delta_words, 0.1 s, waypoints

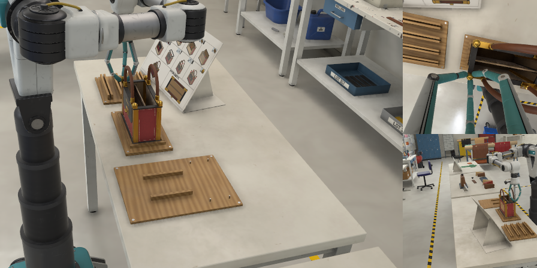R -216 749 1544, 0 100 0, -1 0 -100, 13, tips 0 -13 199, 12 6 199, -10 7 199. Base. Camera 909, 4 53 85, 100 -8 0

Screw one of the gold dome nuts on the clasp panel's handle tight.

R up 1 cw 13 open 2t500499500i501501500m499501500 B500500500
